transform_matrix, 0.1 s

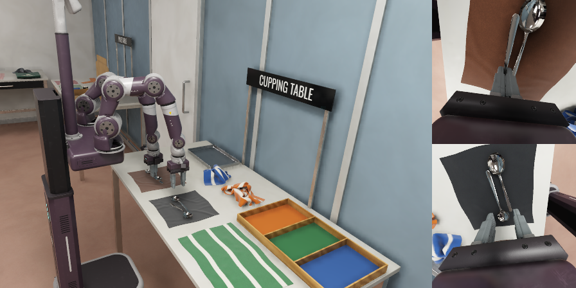R 342 -302 129, 1 0 -100, -100 1 -1, 40. L 341 -2 47, 0 0 -100, 99 11 0, 5. Base. Camera -288 -1559 885, 52 78 -36, 84 -53 6
right matrix: -0.011 -1.000 0.008 0.342 -1.000 0.011 0.000 -0.302 -0.001 -0.008 -1.000 0.129; gripper: 0.040
left matrix: -0.111 0.994 0.001 0.341 0.994 0.111 0.001 -0.002 0.001 0.001 -1.000 0.047; gripper: 0.005
base: 0.000 0.000 0.000

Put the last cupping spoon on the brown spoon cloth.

right matrix: -0.012 -1.000 0.008 0.342 -1.000 0.012 0.000 -0.302 0.000 -0.008 -1.000 0.129
left matrix: -0.111 0.994 0.002 0.341 0.994 0.111 -0.001 -0.002 -0.001 0.002 -1.000 0.046; gripper: 0.000
